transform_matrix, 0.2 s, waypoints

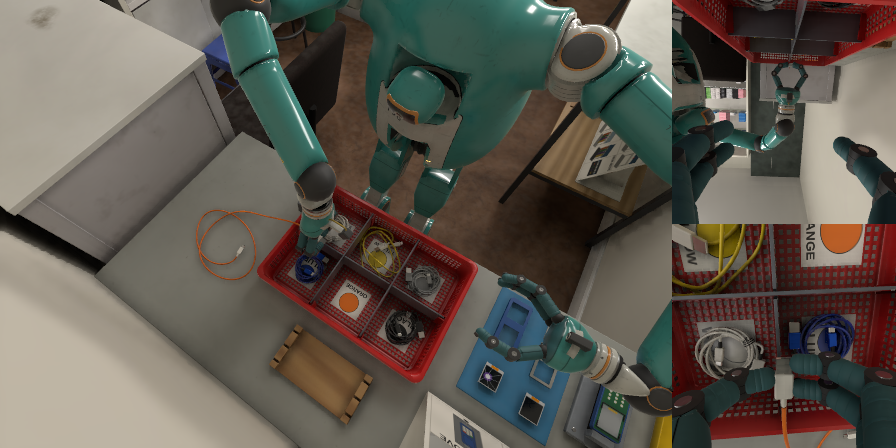R 461 -47 885, 4 0 -100, 100 0 4, 10, tips 0 -15 129, 12 13 130, -12 13 130. L 440 325 1018, 1 -100 -8, 100 1 0, 93, tips 0 55 145, 12 -54 146, -12 -55 147. Base. Camera 707 174 1620, -37 -26 -89, -56 83 -1
right matrix: -0.004 0.999 0.045 0.461 1.000 0.004 0.001 -0.047 0.001 0.045 -0.999 0.885; gripper: 0.010; thumb: 0.000 -0.015 0.129; index: 0.012 0.013 0.130; middle: -0.012 0.013 0.130
left matrix: 0.003 1.000 0.006 0.440 0.083 0.006 -0.997 0.325 -0.997 0.003 -0.083 1.018; gripper: 0.093; thumb: 0.000 0.055 0.145; index: 0.012 -0.054 0.146; middle: -0.012 -0.055 0.147
base: 0.000 0.000 0.000

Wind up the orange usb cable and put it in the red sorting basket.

right matrix: 0.006 0.999 0.041 0.470 1.000 -0.006 0.001 -0.077 0.001 0.041 -0.999 0.945; gripper: 0.000; thumb: 0.000 -0.010 0.126; index: 0.012 0.010 0.129; middle: -0.012 0.009 0.128
left matrix: 0.002 1.000 0.006 0.440 0.083 0.006 -0.997 0.324 -0.997 0.002 -0.083 1.016; gripper: 0.089; thumb: 0.000 0.054 0.146; index: 0.012 -0.051 0.146; middle: -0.012 -0.051 0.147
base: 0.001 0.000 0.000
